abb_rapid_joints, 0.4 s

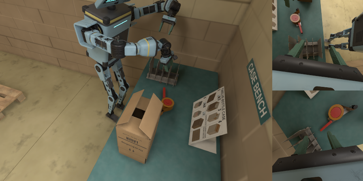R joints 105 15 -94 70 92 -69 60, 595 -30 344, 25 24 -94, -5 -96 -26, 60. L joints 110 62 -79 108 124 -81 -41, 404 217 478, -1 -57 -82, -100 1 0, 80. Torso joints 510. Base. Camera 902 -982 1070, -37 59 -72, 83 56 4
T_ROB_R: MoveAbsJ [104.8,15.5,-94.4,69.7,92.4,-69.0,59.6], vmax, fine, tool0;
T_ROB_R: g_MoveTo 59.6;
T_ROB_L: MoveAbsJ [110.2,62.0,-79.5,107.8,124.4,-81.4,-40.7], vmax, fine, tool0;
T_ROB_L: g_MoveTo 80.1;
Set_torso [510.0];
Set_base [0.0,0.0,0.0];

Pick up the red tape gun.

T_ROB_R: MoveAbsJ [98.2,11.8,-91.5,56.8,100.6,-74.2,78.9], vmax, fine, tool0;
Set_base [0.0,-0.2,0.0];
